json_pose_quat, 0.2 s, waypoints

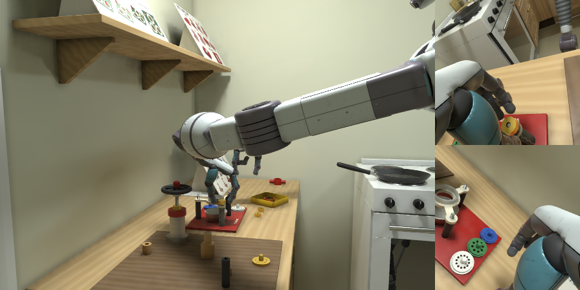R 728 -359 164, 0 0 -100, 93 38 0, 38, tips 22 18 153, 21 98 155, 8 54 93. L 732 -78 116, 0 -1 -100, 79 62 0, 35, tips 21 -30 153, 34 -85 154, 9 -86 154. Base. Camera 282 1089 457, 37 -92 -12, -93 -37 -1
{"right": {"position": [0.728, -0.359, 0.164], "rotation": [0.000, -0.559, -0.829, 0.002], "gripper": 0.038, "thumb": [0.022, 0.018, 0.153], "index": [0.021, 0.098, 0.155], "middle": [0.008, 0.054, 0.093]}, "left": {"position": [0.732, -0.078, 0.116], "rotation": [0.002, 0.437, 0.900, -0.002], "gripper": 0.035, "thumb": [0.021, -0.030, 0.153], "index": [0.034, -0.085, 0.154], "middle": [0.009, -0.086, 0.154]}, "base": [0.000, 0.000, 0.000]}

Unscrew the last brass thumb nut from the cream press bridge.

{"right": {"position": [0.728, -0.358, 0.165], "thumb": [0.021, 0.018, 0.153], "index": [0.022, 0.097, 0.155]}, "left": {"position": [0.732, -0.077, 0.116], "rotation": [-0.003, 0.440, 0.898, 0.004], "thumb": [0.022, -0.030, 0.153]}}
